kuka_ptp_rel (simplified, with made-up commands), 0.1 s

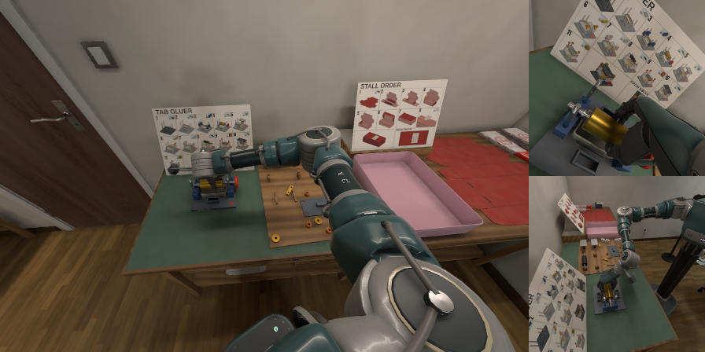R joints 80 33 -98 91 42 -76 94, 631 -108 74, 1 1 -100, 91 -42 1, 37, tips 15 21 124, 24 73 125, 7 73 125, -10 43 56, -22 41 51. Torso joints 701. Base. Head -30 47. Camera 124 -43 622, 59 -34 -73, -50 -86 0

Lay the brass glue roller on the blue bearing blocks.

PTP_REL {A1 -0.14, A2 -0.01, A3 0.02, A4 -0.02, A5 -0.10, A6 -0.27, A7 0.43}
GRIP(22.3)
